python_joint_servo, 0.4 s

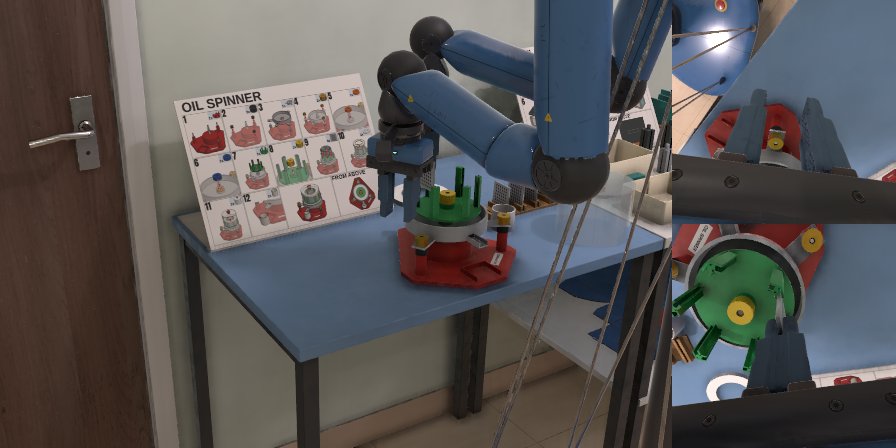R joints -34 6 103 0 -109 54, 402 0 199, 0 0 -100, 34 94 0, 2. L joints -10 -14 121 0 -107 -70, 337 172 183, 0 0 -100, 99 17 0, 32. Torso joints 845. Base. Camera -423 1219 749, 59 -69 -42, -76 -65 -1
right.servo_j([-0.592, 0.105, 1.804, 0.000, -1.907, 0.935])
right.gripper.move(0.002)
left.servo_j([-0.171, -0.251, 2.119, -0.003, -1.867, -1.229])
left.gripper.move(0.032)
torso.move(0.845)
base.move(0.000, 0.000, 0.000)

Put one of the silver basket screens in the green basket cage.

right.servo_j([-0.591, 0.088, 1.703, 0.000, -1.788, 0.934])
right.gripper.move(0.000)
